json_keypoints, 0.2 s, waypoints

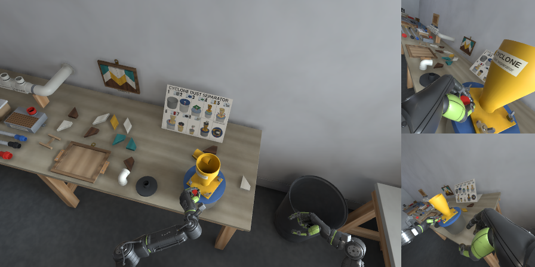R 387 -379 302, 1 89 -47, 100 -1 1, 24, tips 15 20 125, 15 74 126, 6 43 74, -10 40 66, -21 39 60. L 582 19 187, 70 -50 -50, -61 -79 -6, 0, tips 18 -37 122, 18 -50 124, 7 -46 60, -10 -43 56, -22 -42 51. Base. Camera 81 88 1314, 60 -7 -80, -1 -100 7
{"right": {"points": [385.9, -485.2, 357.7, 365.3, -378.8, 301.7, 409.1, -379.1, 302.0], "thumb": [14.7, 19.9, 124.6], "index": [14.7, 73.8, 125.9], "middle": [6.3, 43.5, 74.4], "ring": [-9.8, 39.9, 65.9], "little": [-21.3, 39.2, 59.9]}, "left": {"points": [497.9, 79.8, 247.0, 576.3, 11.3, 186.5, 588.5, 27.1, 187.8], "thumb": [17.8, -37.4, 122.2], "index": [18.2, -49.5, 123.7], "middle": [6.6, -45.7, 60.4], "ring": [-10.3, -43.2, 55.5], "little": [-22.0, -41.6, 50.7]}, "base": [0.0, 0.0, 0.000]}

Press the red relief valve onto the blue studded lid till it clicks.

{"right": {"points": [386.0, -485.1, 357.7, 365.6, -378.7, 301.7, 409.0, -379.0, 302.1], "thumb": [14.8, 19.7, 124.6], "index": [14.5, 73.9, 125.8], "middle": [6.2, 43.2, 74.8], "ring": [-9.8, 40.0, 65.9], "little": [-21.7, 39.1, 60.3]}, "left": {"points": [497.6, 79.9, 243.6, 576.0, 11.5, 183.0, 588.2, 27.2, 184.3], "thumb": [19.1, -57.3, 114.2], "index": [20.1, -32.5, 115.5], "middle": [6.6, -45.2, 62.4], "ring": [-10.4, -43.5, 55.2], "little": [-21.6, -41.6, 50.7]}, "base": [0.0, 0.1, 0.000]}
